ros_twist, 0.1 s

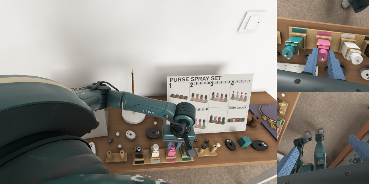R 373 -242 413, 0 0 -100, 0 -100 0, 110. L 380 123 87, 0 0 -100, -63 78 0, 21. Base. Head 42 42. Camera 91 56 623, 55 50 -67, 67 -74 0

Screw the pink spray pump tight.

right_twist: {linear: {x: 0.000, y: 0.000, z: 0.000}, angular: {x: 0.00, y: 0.00, z: 0.00}}
right_gripper: {position: 0.110}
left_twist: {linear: {x: 0.000, y: 0.000, z: 0.000}, angular: {x: 0.00, y: 0.00, z: -1.66}}
left_gripper: {position: 0.000}
cmd_vel: {linear: {x: 0.000, y: 0.000}, angular: {z: 0.00}}
head: {pan: 0.00, tilt: 0.00}
